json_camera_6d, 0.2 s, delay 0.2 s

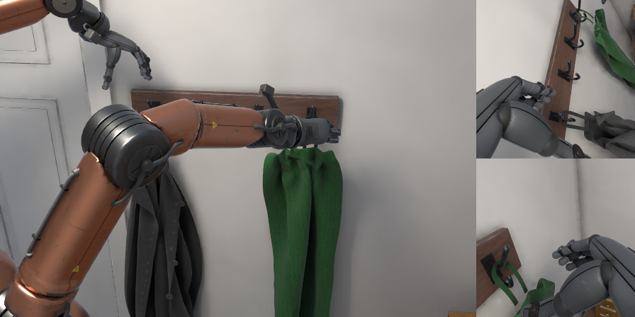R 157 -59 1151, 4 6 100, 100 -5 -4, 69, tips 13 -1 104, 18 80 106, 3 80 105, -10 81 102. L -234 -166 1134, 0 89 46, -78 29 -55, 81, tips 13 10 103, 18 -89 104, 3 -89 105, -11 -90 102. Camera 2098, 0 -89 -46
{"right": {"position": [0.157, -0.059, 1.151], "rotation": [-0.044, -0.997, 0.065, 0.998, -0.047, -0.036], "gripper": 0.069, "thumb": [0.013, -0.001, 0.104], "index": [0.018, 0.080, 0.106], "middle": [0.003, 0.080, 0.105], "ring": [-0.010, 0.081, 0.102]}, "left": {"position": [-0.234, -0.166, 1.134], "rotation": [0.624, 0.357, -0.695, -0.781, 0.289, -0.554], "gripper": 0.081, "thumb": [0.013, 0.010, 0.103], "index": [0.018, -0.089, 0.104], "middle": [0.003, -0.089, 0.105], "ring": [-0.011, -0.090, 0.102]}}

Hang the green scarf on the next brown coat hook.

{"right": {"position": [0.162, -0.059, 1.176], "rotation": [0.021, -0.998, -0.054, 0.996, 0.025, -0.089], "gripper": 0.057, "thumb": [0.013, 0.005, 0.105], "index": [0.018, 0.077, 0.106], "middle": [0.003, 0.078, 0.105], "ring": [-0.010, 0.080, 0.102]}, "left": {"position": [-0.235, -0.166, 1.134], "rotation": [0.624, 0.357, -0.695, -0.781, 0.289, -0.553], "gripper": 0.081, "thumb": [0.013, 0.010, 0.103], "index": [0.018, -0.089, 0.104], "middle": [0.003, -0.089, 0.105], "ring": [-0.011, -0.090, 0.102]}}
